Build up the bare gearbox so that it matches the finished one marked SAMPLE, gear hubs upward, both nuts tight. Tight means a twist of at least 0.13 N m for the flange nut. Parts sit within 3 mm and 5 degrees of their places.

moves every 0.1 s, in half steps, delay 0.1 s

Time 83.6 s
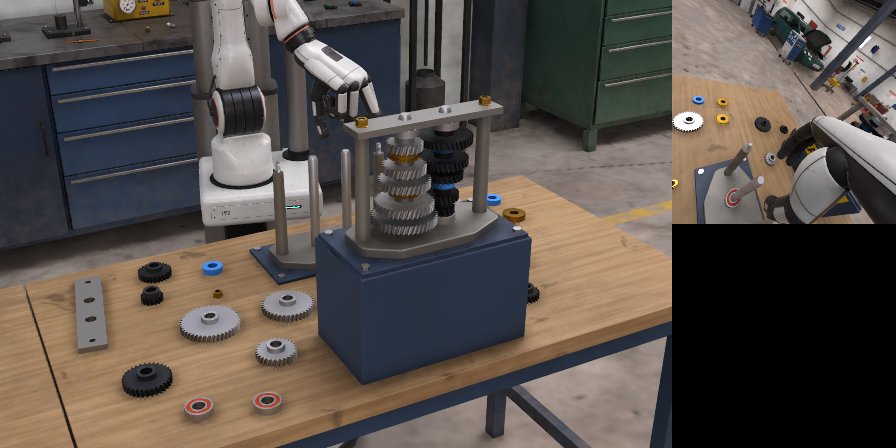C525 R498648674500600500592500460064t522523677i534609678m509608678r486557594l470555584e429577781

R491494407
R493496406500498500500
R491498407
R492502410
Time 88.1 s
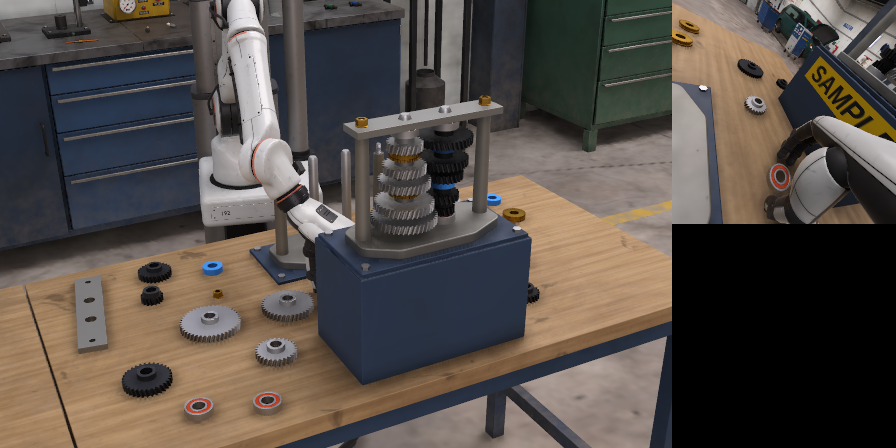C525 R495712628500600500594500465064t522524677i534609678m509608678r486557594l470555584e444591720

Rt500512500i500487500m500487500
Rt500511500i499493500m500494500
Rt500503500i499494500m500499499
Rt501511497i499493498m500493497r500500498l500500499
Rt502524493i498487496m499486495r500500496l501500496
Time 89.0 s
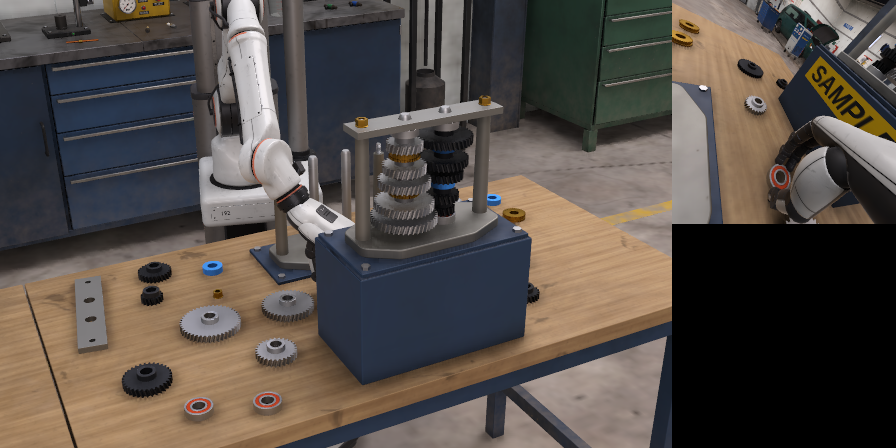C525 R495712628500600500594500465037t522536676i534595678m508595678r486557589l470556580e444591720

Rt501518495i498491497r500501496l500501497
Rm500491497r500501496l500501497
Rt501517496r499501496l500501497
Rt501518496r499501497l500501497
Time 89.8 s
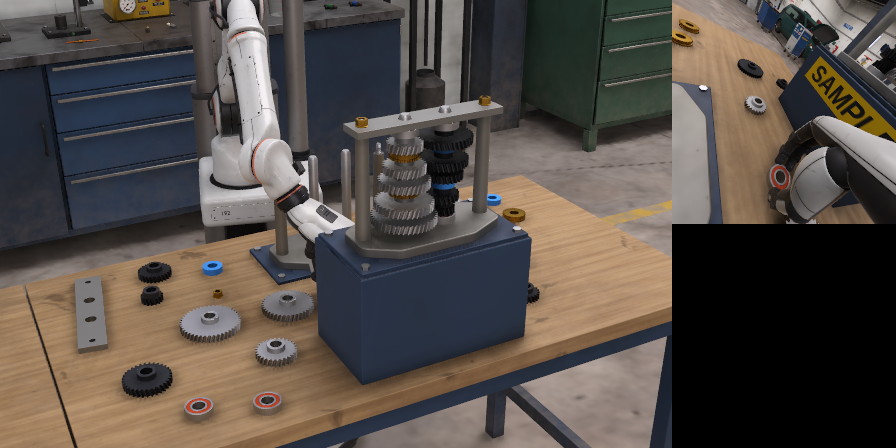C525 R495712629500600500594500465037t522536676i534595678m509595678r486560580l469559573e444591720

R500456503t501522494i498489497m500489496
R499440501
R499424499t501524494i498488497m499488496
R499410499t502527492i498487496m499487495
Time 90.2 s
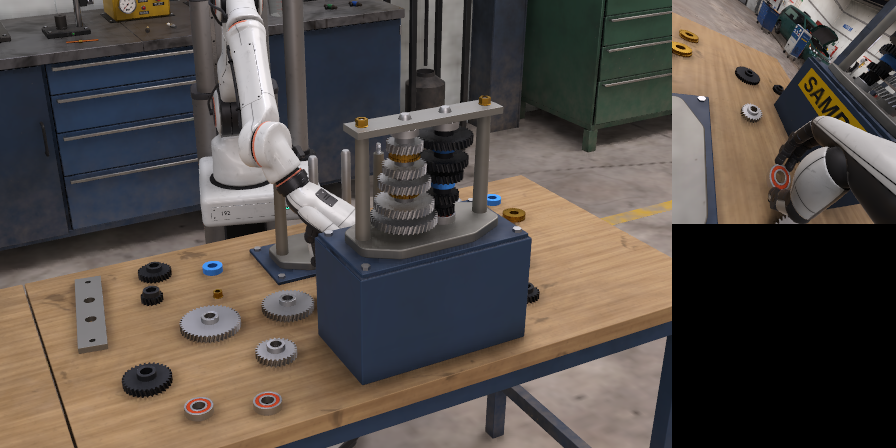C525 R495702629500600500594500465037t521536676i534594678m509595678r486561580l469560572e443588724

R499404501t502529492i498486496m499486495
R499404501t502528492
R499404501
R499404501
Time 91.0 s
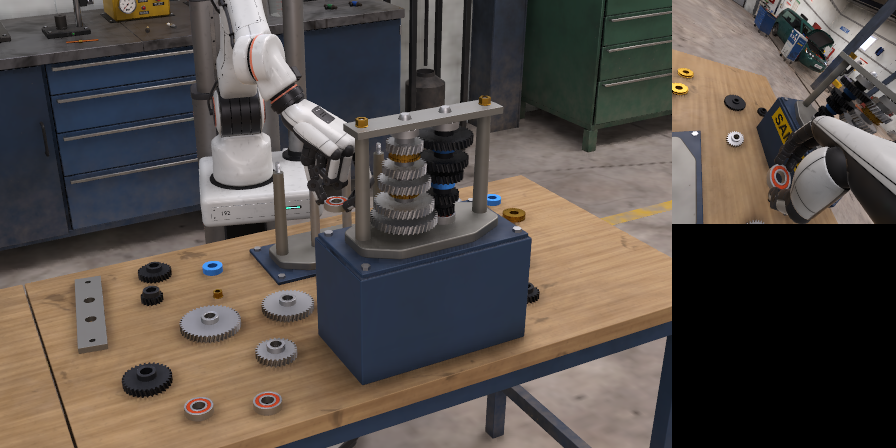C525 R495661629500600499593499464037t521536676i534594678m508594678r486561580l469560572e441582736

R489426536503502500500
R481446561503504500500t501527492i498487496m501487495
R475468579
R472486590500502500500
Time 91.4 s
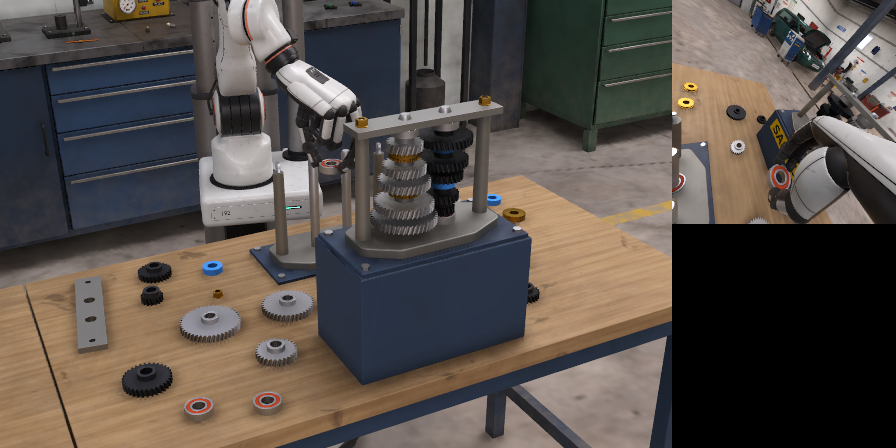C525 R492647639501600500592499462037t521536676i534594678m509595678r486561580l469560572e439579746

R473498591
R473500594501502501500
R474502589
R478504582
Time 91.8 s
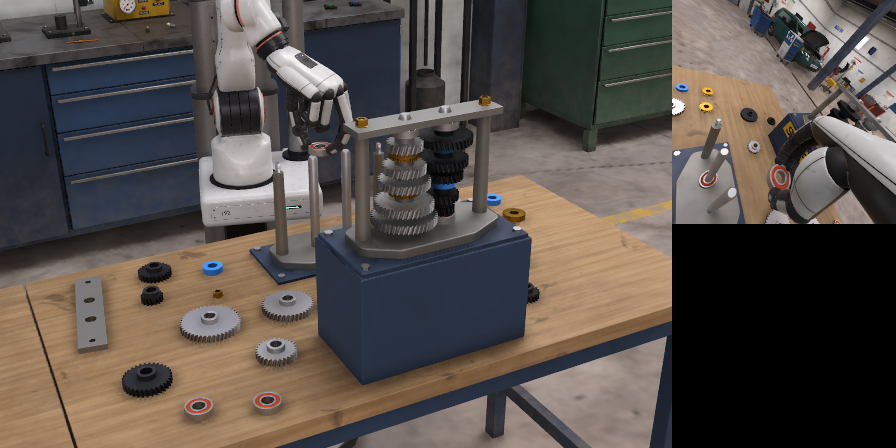C525 R486646658501600498592499460037t521536676i534594678m509595678r486561580l469560572e434576767

R482510569
R484516555504500501500
R488522538
R494524519
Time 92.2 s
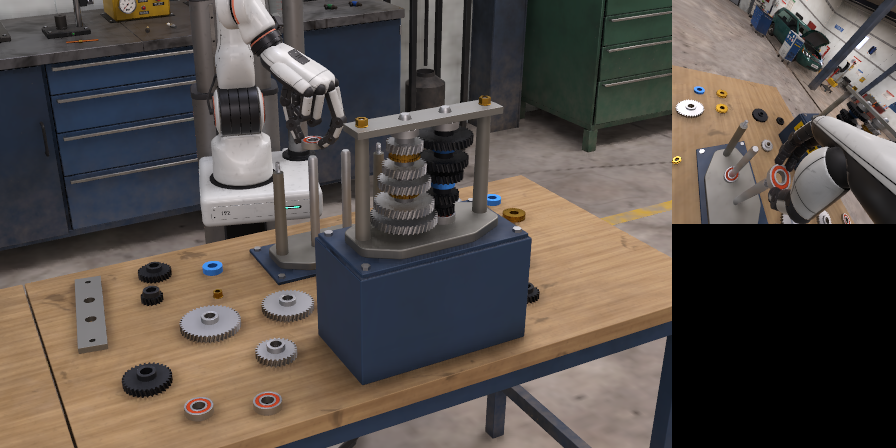C525 R482649672501600499592499460037t521536676i534594678m509595678r486561580l469560572e431577782

R498518506501500501500
R499508501
hold
hold
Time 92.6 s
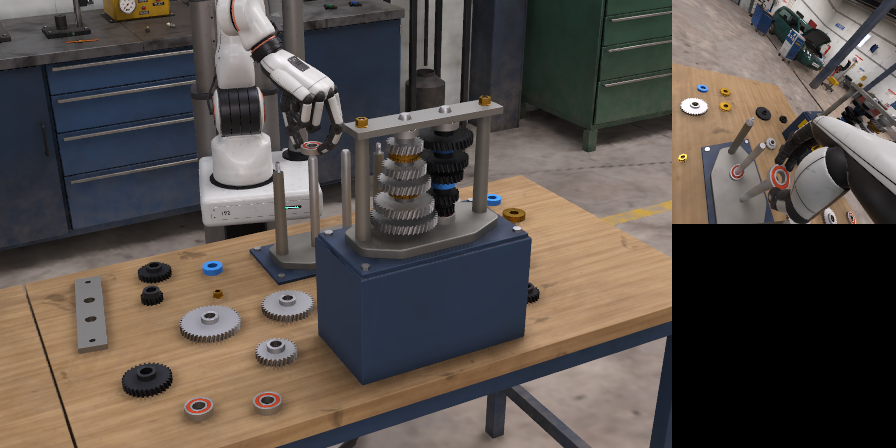C525 R482652674500600500592500460037t521536676i534594678m509595678r486561580l469560572e431577784

hold
hold
R499500499
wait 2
Rt503528492
hold
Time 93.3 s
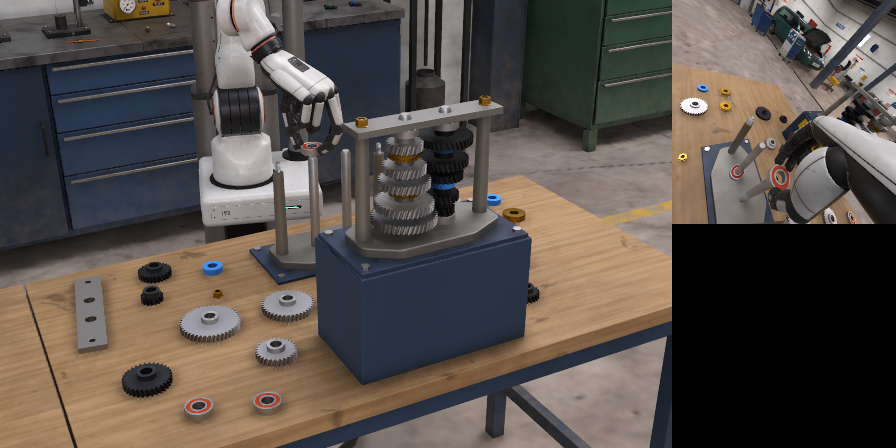C525 R482653674500600500592500460037t521536676i534594678m509595678r486561580l469560572e431577784

hold
R500504500
R500508500
R500510500
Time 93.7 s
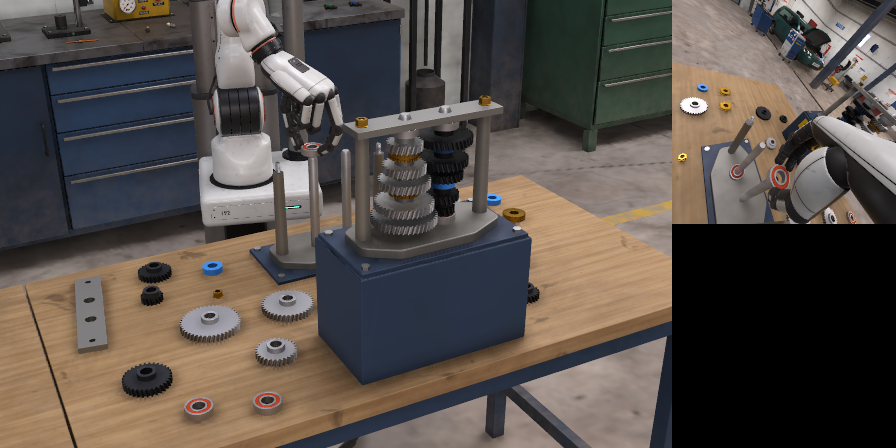C525 R482653673500600500592500460037t521536676i534594678m509595678r486561580l469560572e431577784

R499508499
R499508499
R499506501
R499508501
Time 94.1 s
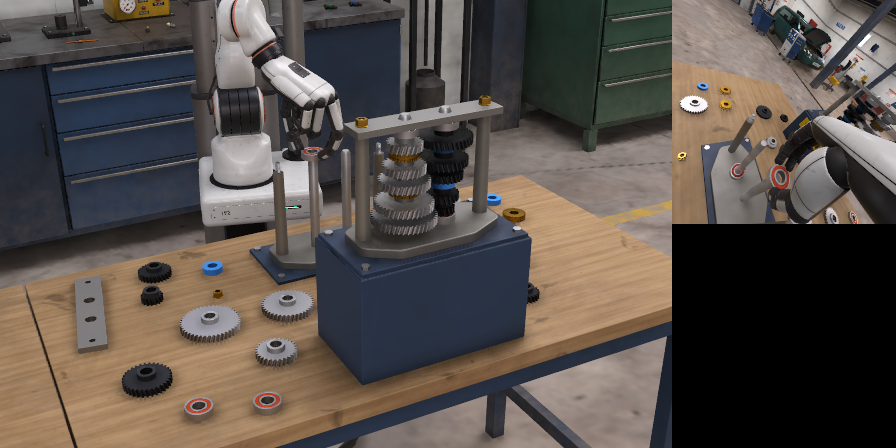C525 R482656673500600500592500460037t521536676i534594678m509595678r486561580l469560572e431577783

R499508501
R499508501
R499508501
R499508499
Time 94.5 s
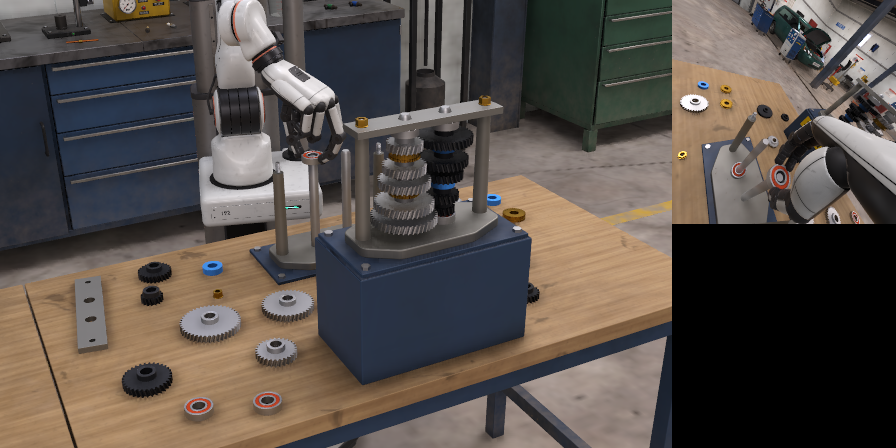C525 R482658673500600500592500460037t521536676i534594678m509595678r486561580l469560572e431577783

R499508499
R499508501
R499508501
R499508501
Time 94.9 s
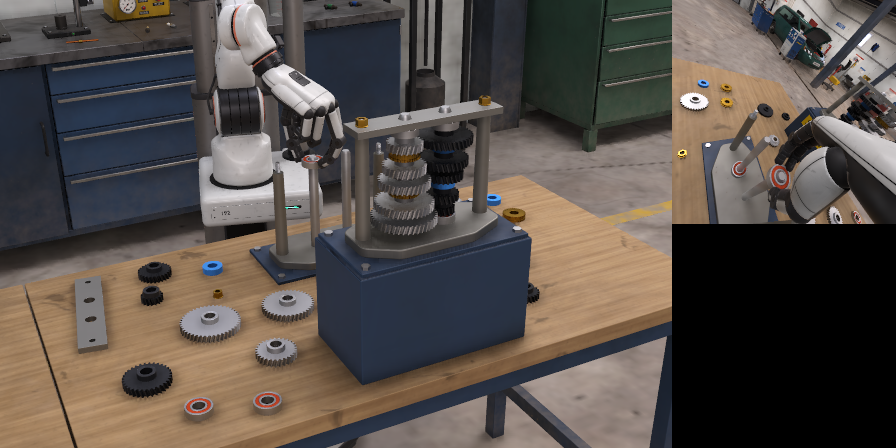C525 R482660673500600500592500460037t521536676i534594678m509595678r486561580l469560572e431577782

R499508501
R500510500
R499510499
R497510500
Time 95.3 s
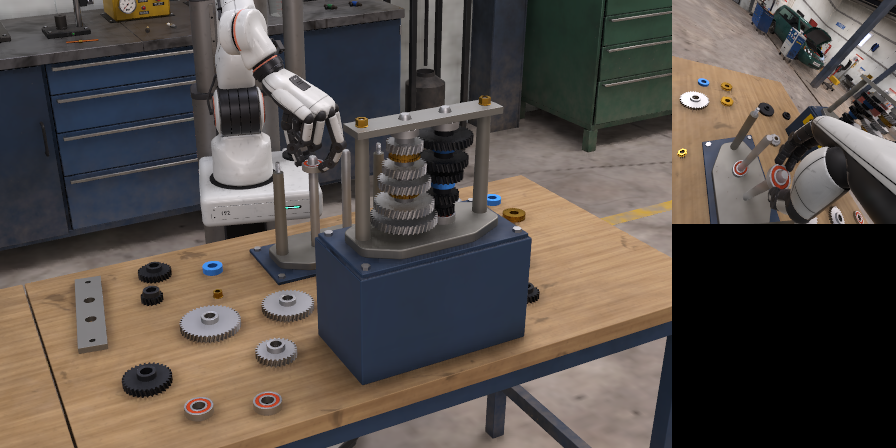C525 R482662673500600500592500460037t521536676i534594678m509595678r486561580l469560572e431577782

R499508501
R499508501
R499510501
R500510500
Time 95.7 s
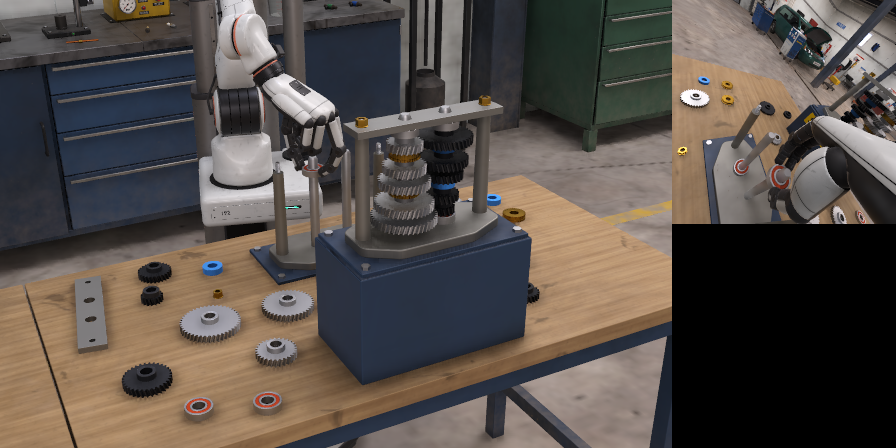C525 R482665673500600500592500460037t521536676i534594678m509595678r486561580l469560572e432576781

R499508499
R497508500
R499510501
R499510501
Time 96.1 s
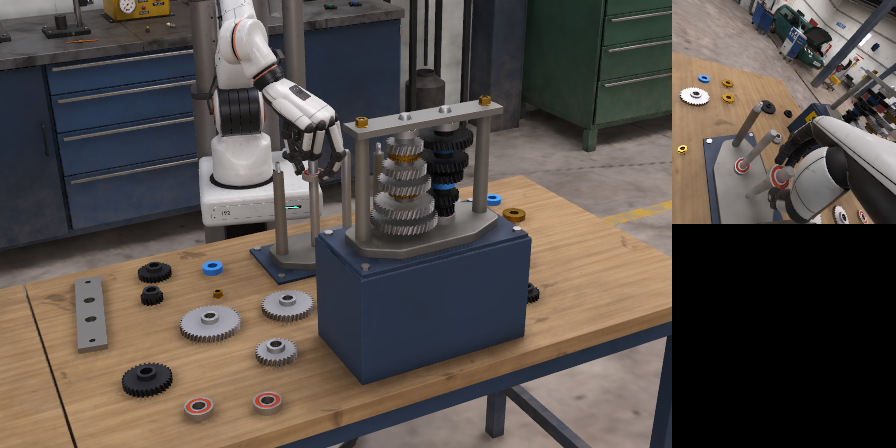C525 R482667673500600500592500460037t521536676i534594678m509595678r486561580l469560572e432576781

R500510500
R500510500
R499510501
R499508501
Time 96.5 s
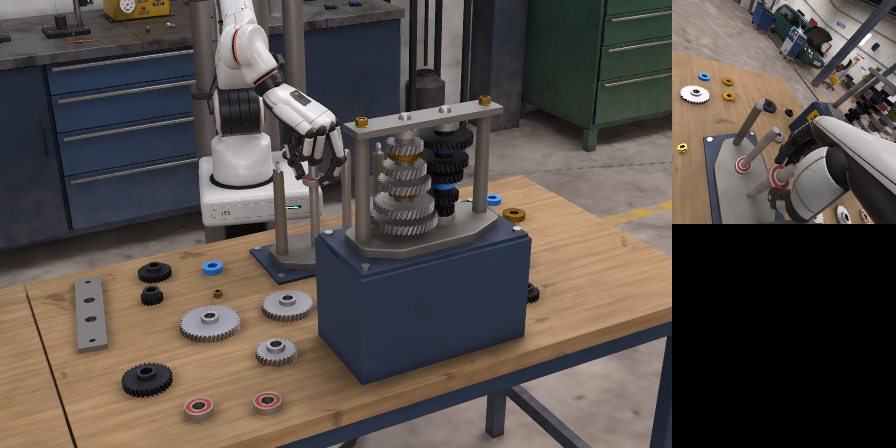C525 R482670673500600500592500460037t521536676i534594678m509595678r486561580l469560572e432576780

R499508499
R499510499m499487496
R499510501
R499510501
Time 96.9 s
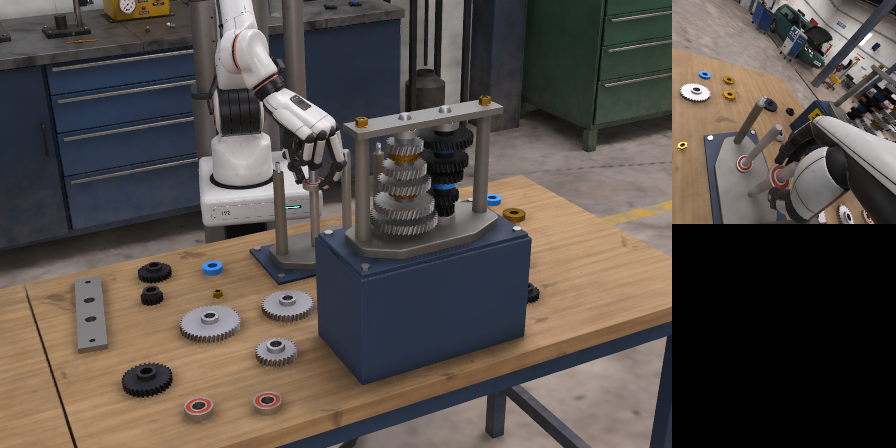C525 R482672673500600500592500460037t521536676i534594678m509595678r486561580l469560572e432576779

R499510501
R499510501
R497508500
R499508499
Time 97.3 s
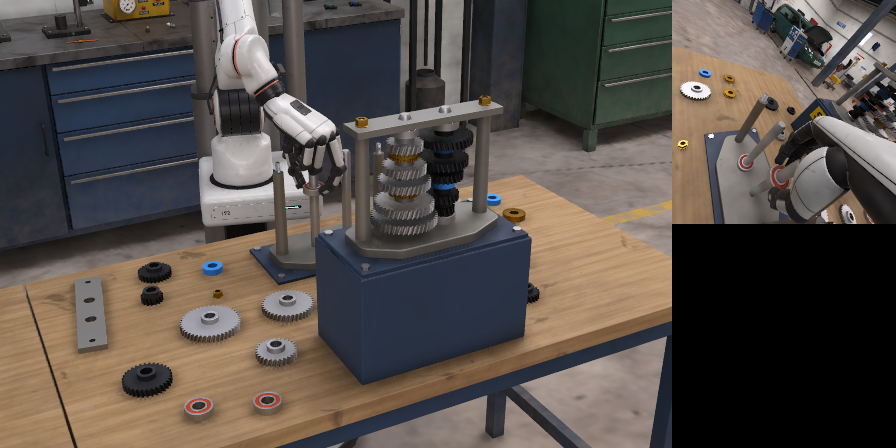C525 R482675673500600500592500460037t521536676i534594678m508595678r486561580l469560572e432576778

R500508500t501527493m500488496
R499510501
R499510501
R500510500
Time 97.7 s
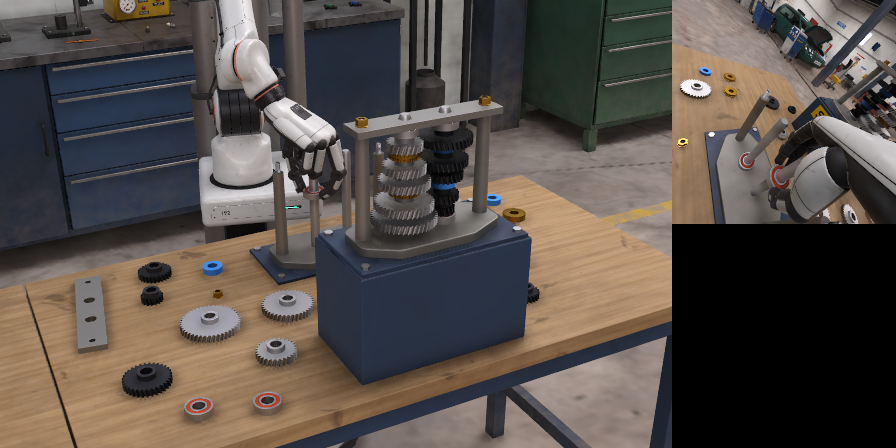C525 R482677673500600500592500460037t521536676i534594678m508595678r486561580l469560572e432576778

R499510499t502525493i498488497
R497508500
R499508501
R500510500
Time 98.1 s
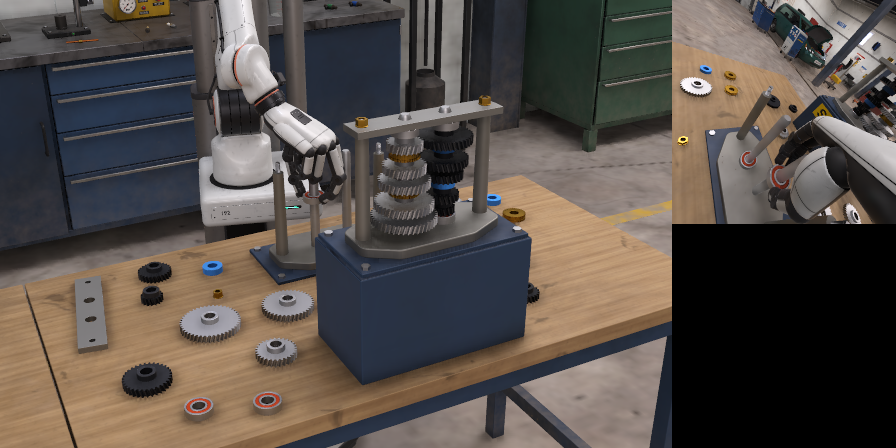C525 R482679673500600500592500460037t521536676i534594678m508595678r486561580l469560572e433576776

R500510500
R499510501t501524493m500489496
R499508501
R499506501
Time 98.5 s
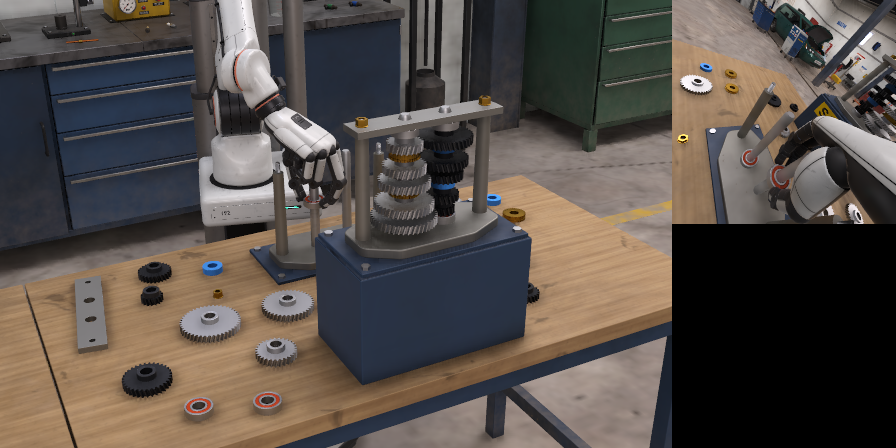C525 R482682673500600500592500460037t521536676i534594678m508595678r486561580l469560572e433576775

hold
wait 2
Rt501511498i499494499m500494499
Rt500499500i500501500m500500501
Rm500501500
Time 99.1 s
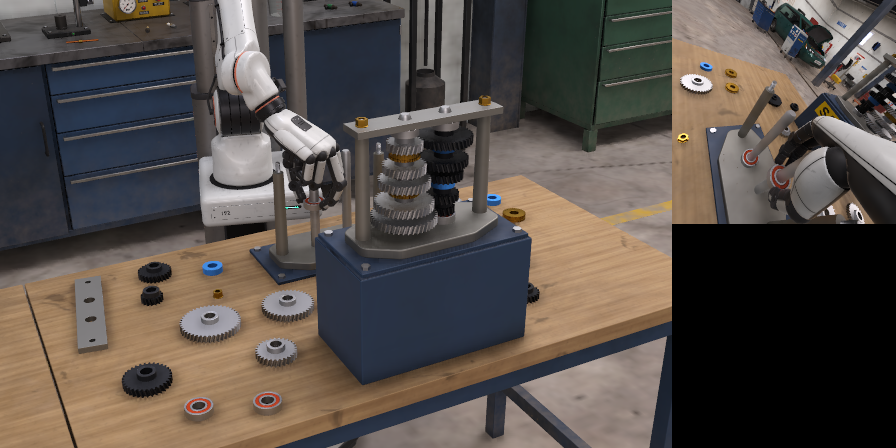C525 R482683673500600500592500460037t521536676i534595678m508595678r486561580l469560572e433576775

Rt500499500i500502500m500501499
Rt500499500i500502500m500502499
R497500500t500494500i500507500m500508500r500497504l501498504
Rt500489500i500512500m500512500r500498504l500498504
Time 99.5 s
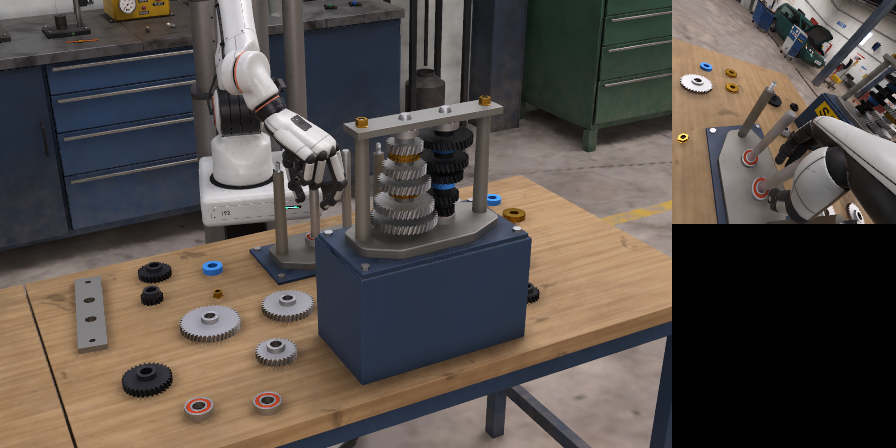C525 R482683673500600500592500460041t521535676i534597678m508597678r486561580l469560572e433576775

Rt501491500m501510500r500497509l501497508
R500500500r500499506l500499505
Rl500500504
Rr500500503l500500502
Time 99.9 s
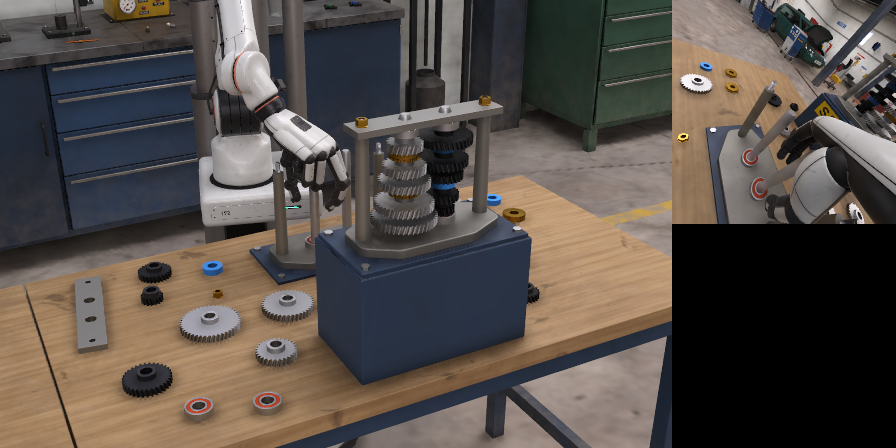C525 R482683673500600500592500460063t521524676i534609678m509609678r486558588l469556580e433576775

Rr500500503l501500502
Rr500500503l501500502
Rr500500503l501500502
R499490501r500499502l500499502
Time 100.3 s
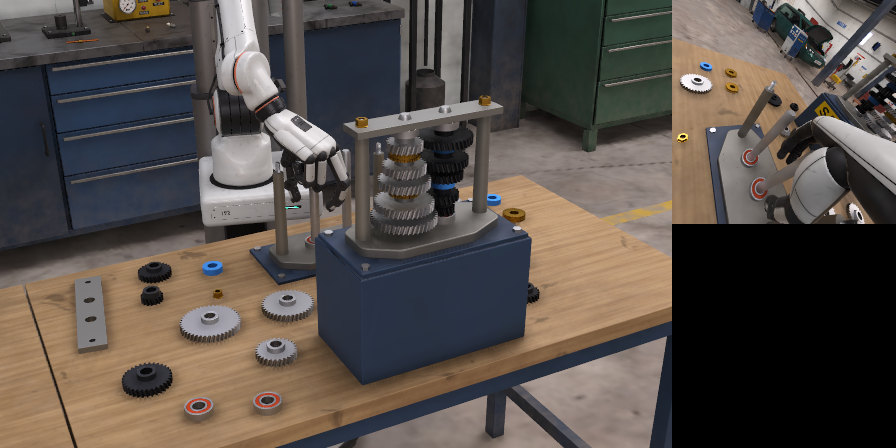C525 R482683673500600500592500460064t521524676i534609678m509609678r486558592l470557583e433576775

R499478501
R500464500l500499501
R500452500
R500440500
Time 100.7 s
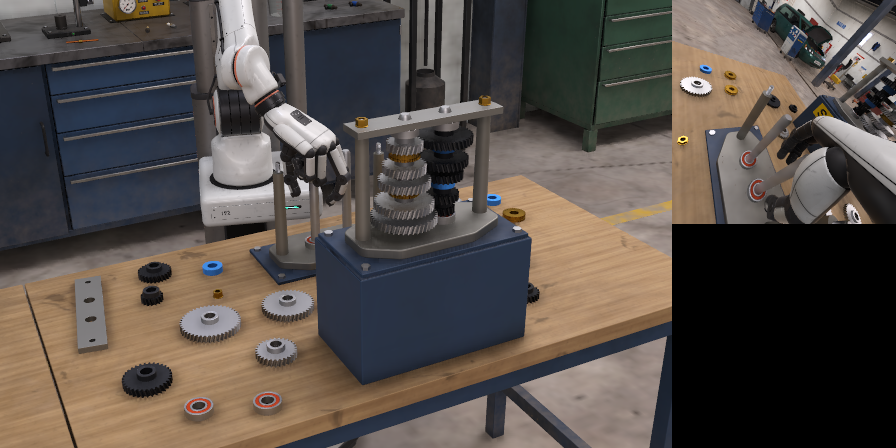C525 R482679673500600500592500460064t521524676i534609678m509609678r486557594l469555585e432576777

R497432500
R497426500
R497424500
R499426499
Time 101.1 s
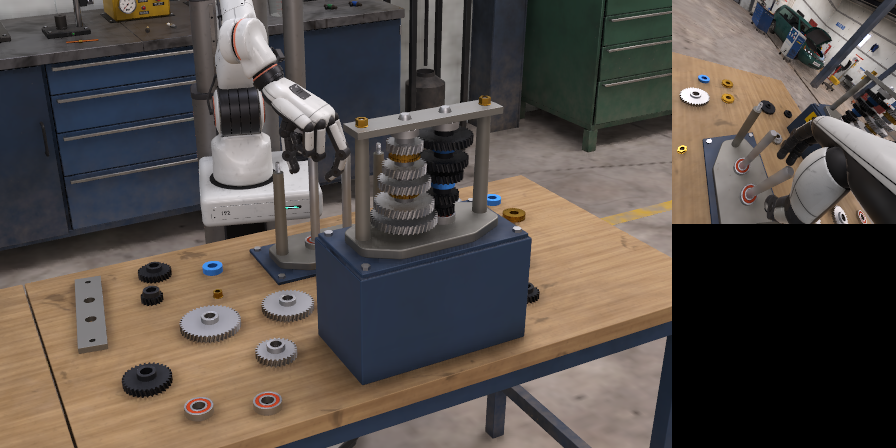C525 R482664673500600499592499460064t521524676i534609678m509609678r486557594l470555585e432577782

R499432499
R500450500
R499480501
R499498501501500499500
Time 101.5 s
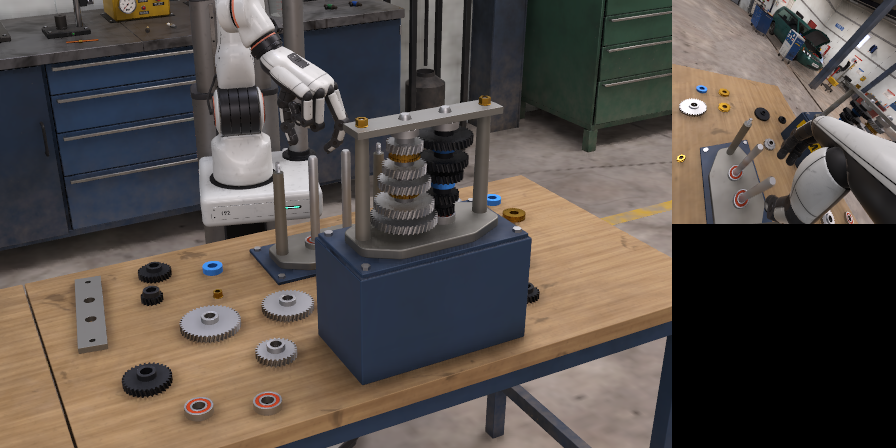C525 R482650673500600499592499460064t521524676i534609678m509609678r486557594l470555585e431577784

hold
Ri499501500
R489498485t500494501i499506500m500506500
R476494463500502500500t500488501i500512500m500511500
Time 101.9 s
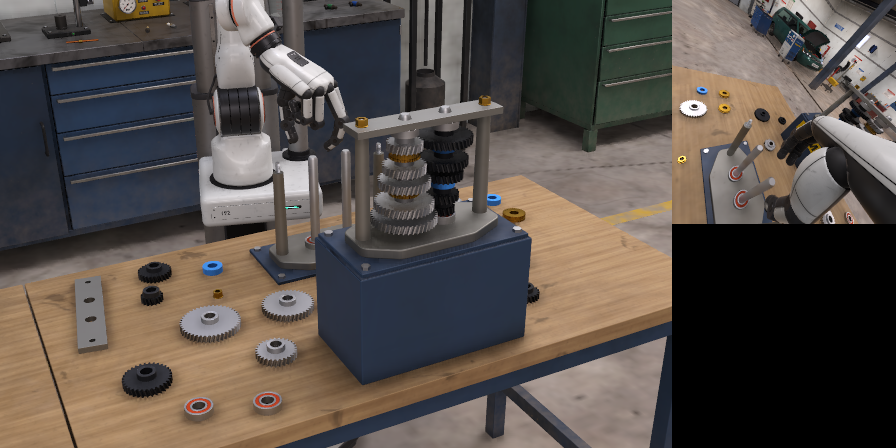C525 R482650673501600500592499460064t521524676i534609678m509609678r486557594l470555585e431577784

R462492443500506500500t500484500i500515500m500515500
R455490431500508500500t500483500i500516500m500517500
R450490424500510500500t500483500i500517500m500517500
R447492421500510500500t500483500i500517500m500517500
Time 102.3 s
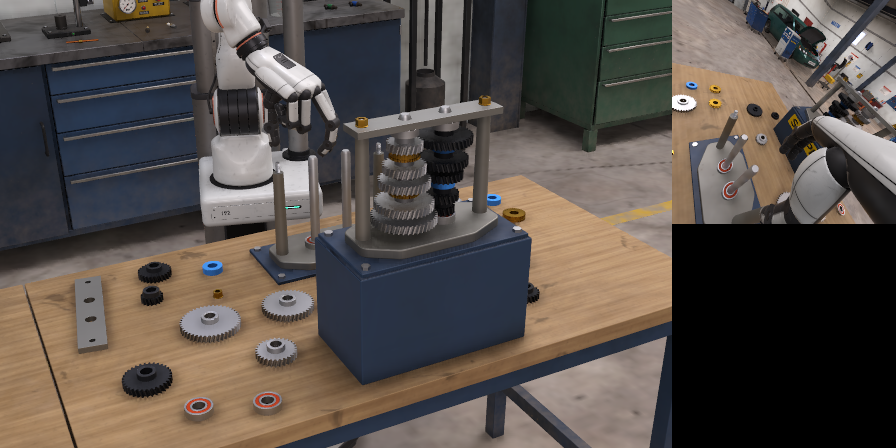C525 R475648662501600500590499457098t521507677i534626678m509626678r486557594l470555585e433576775

R448496422499512501500t500489499i500509500m500511499
R447498421499514501500i500505499
R447500424499514501500i500502500
R446500423499514501500t500499500
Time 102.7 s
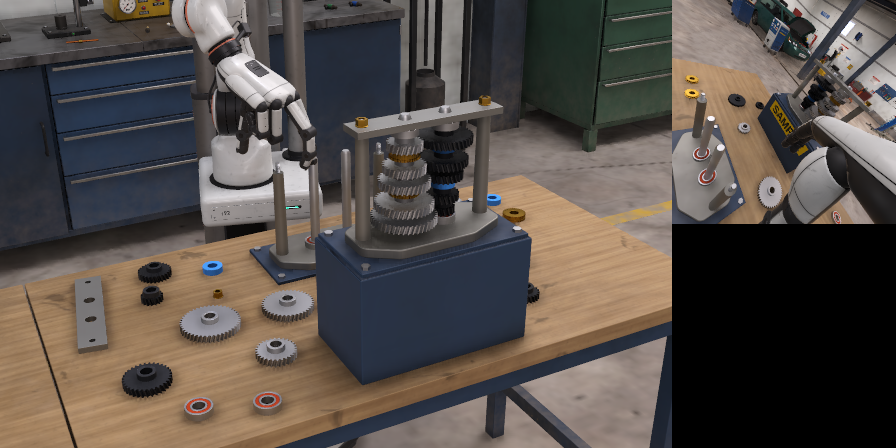C525 R464647645501600501586499449131t521490676i534642678m509643678r486557594l470555585e434576760

R447500424499514501500
R446500423497514500500i500499500
R446498423496514502500
R447498424497514503500
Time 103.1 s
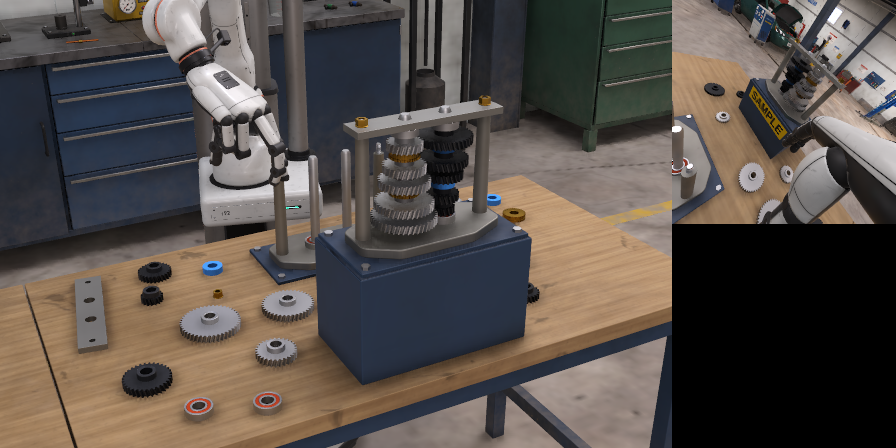C525 R452647627501600501580500440133t521489676i534644678m509643678r486557594l470555585e432579746

R449504425499514501500
R450516429497512500500
R455536439497512500500
R464558450496512502500
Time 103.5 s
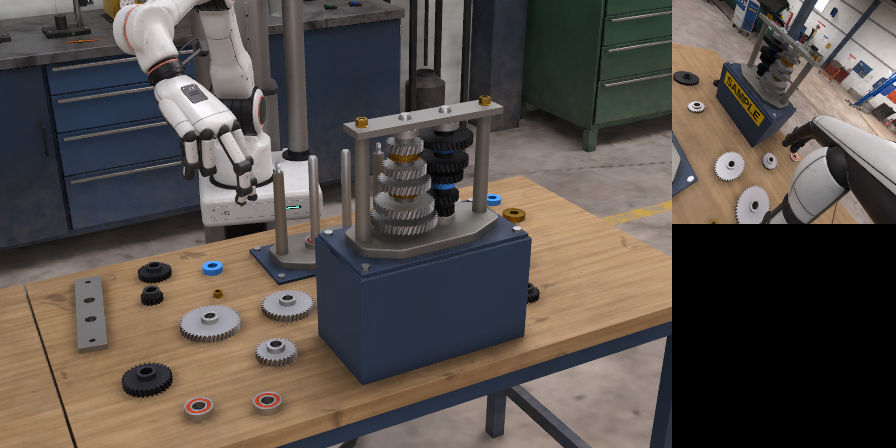C525 R440649611501600502574500432133t521489676i534644678m509643678r486557594l470555585e428584731

R477578469496510502500
R489588488497510500500
R497592497497508500500
R501594501
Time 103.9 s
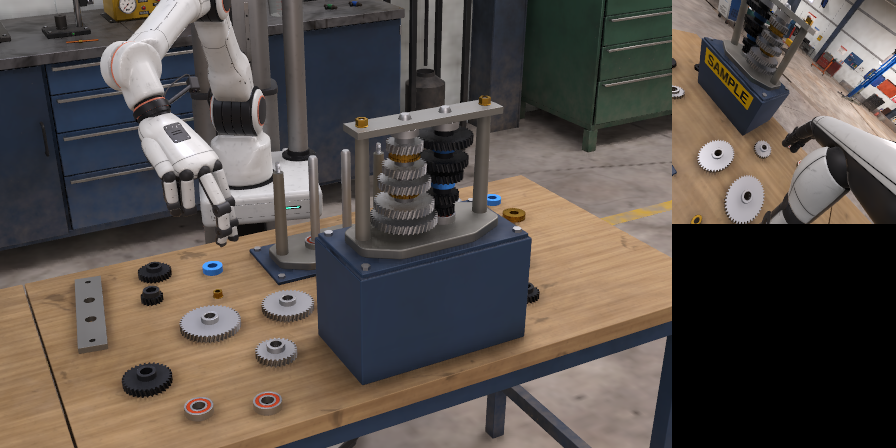C525 R434665603501600501568500427133t521489676i534644678m509643678r486557594l470555585e426588724

R503594503
R502594504
R502590504
R503584505
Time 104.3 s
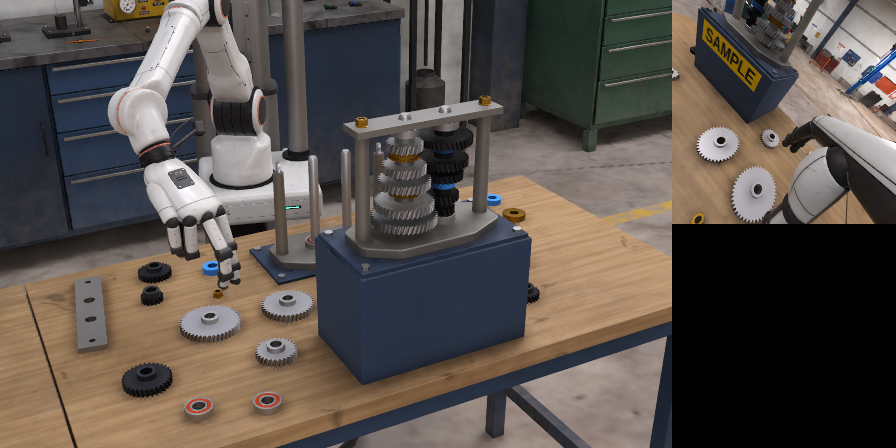C525 R434686602501600501567500426133t521489676i534644678m509643678r486557594l470555585e425590721

R503572505
R503558503499502501500
R501546501
R501534501
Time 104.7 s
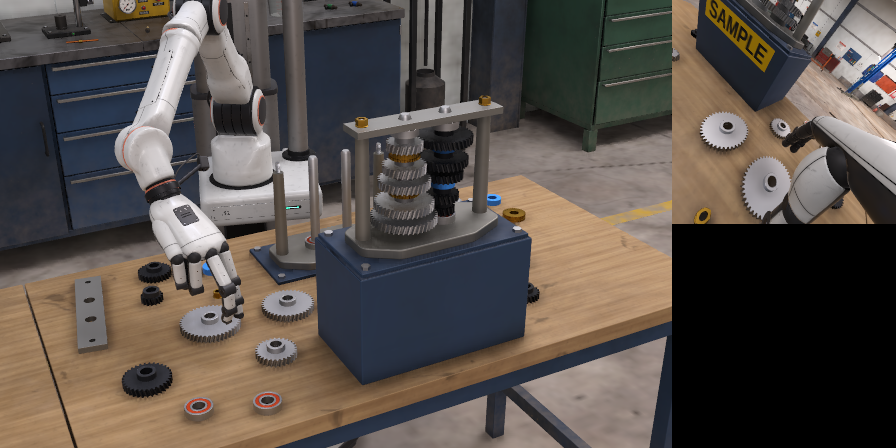C525 R435702603501600501567500425133t521489676i534644678m509643678r486557594l470555585e425593716

R500518503
R500506503
hold
hold
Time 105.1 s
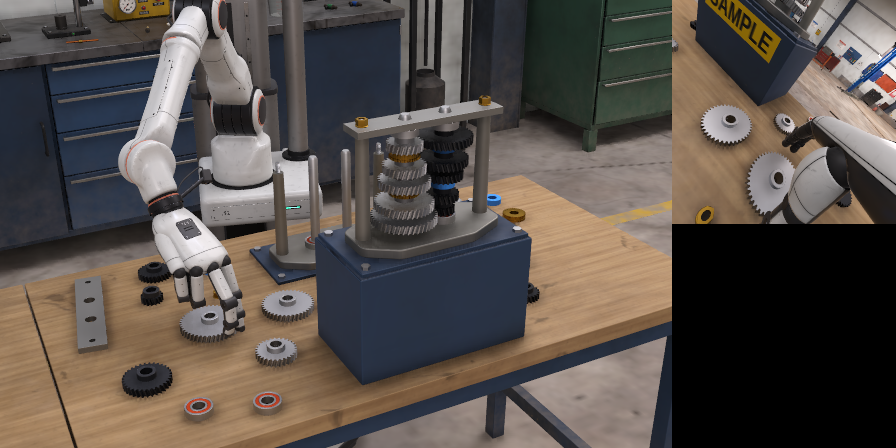C525 R435707603500600501566500425133t521489676i534644678m509643678r486557594l470555585e425595714

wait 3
R501496501
hold
hold
R499500501
R499506501
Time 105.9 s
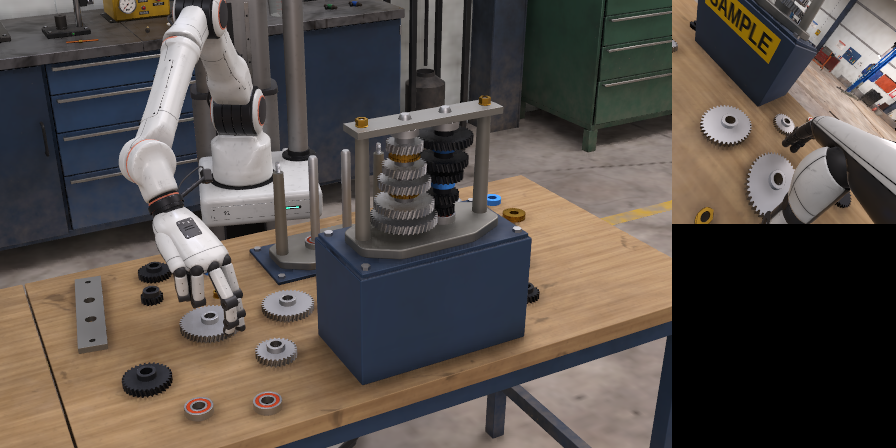C525 R435707603500600500566500425133t521489676i534644678m509643678r486557594l470555585e425595715

R499512501499500499500
R499514501
R499514501
R500512503
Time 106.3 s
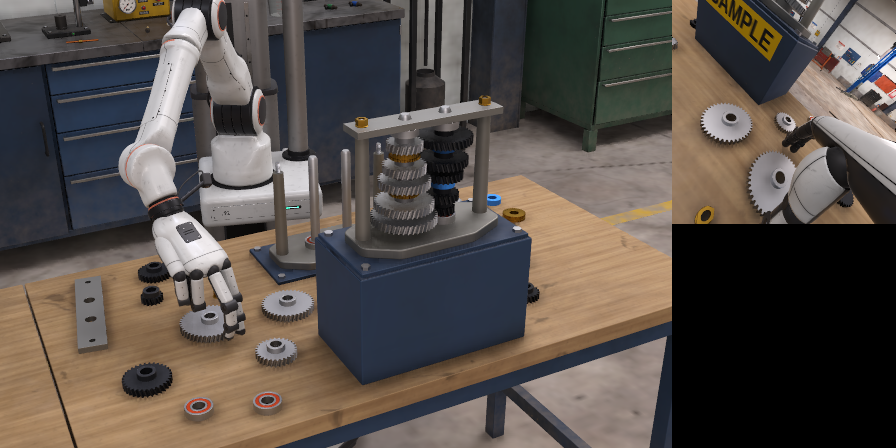C525 R435710603501600500566499425133t521489676i534644678m509643678r486557594l470555585e424595714

R500508503
R500504503
R501502501
hold
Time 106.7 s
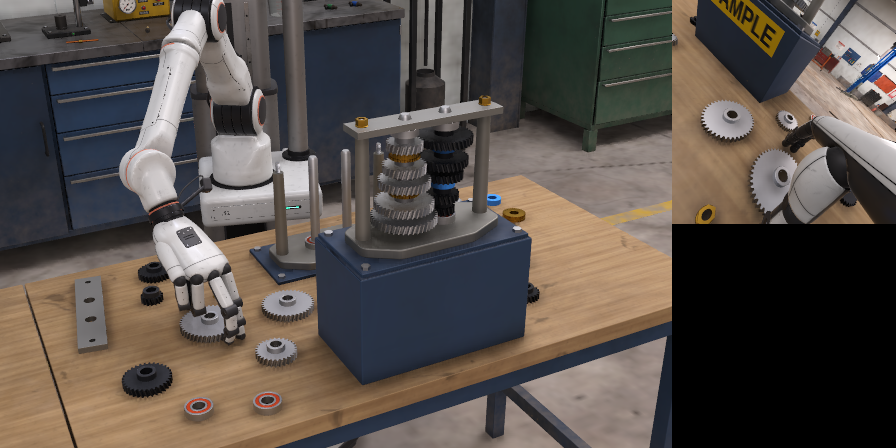C525 R435712603501600500566499425133t521489676i534644678m509643678r486557594l470555585e424596713

hold
hold
Rt500506500i500494500m500494500
Rt500512500i500489500m500488500
Rt500512500i500489500m500487501
